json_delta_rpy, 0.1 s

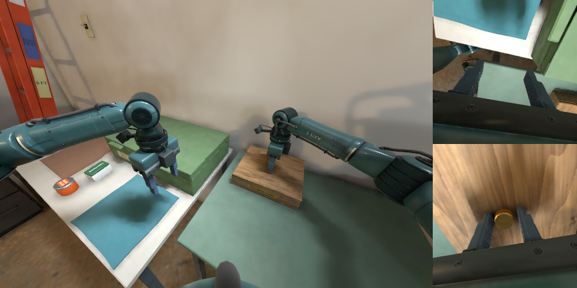R 578 -196 72, 0 0 -100, 90 -43 0, 39. L 390 170 162, 0 0 -100, 90 -43 0, 65. Base. Camera 118 5 480, 82 5 -56, 6 -100 0

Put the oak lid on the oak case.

{"right": {"position": {"x": 0.2, "y": -0.1, "z": 1.4}, "grip": 0.59}}
